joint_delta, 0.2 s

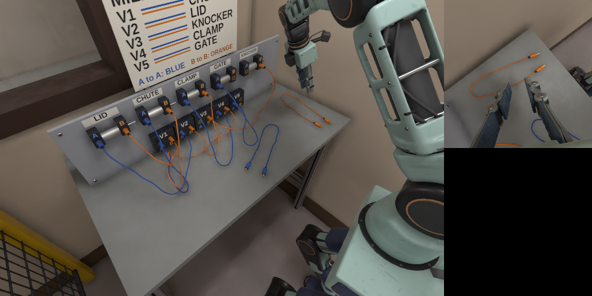R joints 6 38 -39 87 -1 58 84, 428 -389 960, -21 -34 -91, -85 53 0, 30. Torso joints 304. Camera 179 384 1420, 46 -51 -72, -77 -64 -4

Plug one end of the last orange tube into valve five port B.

R512545472468546564620500
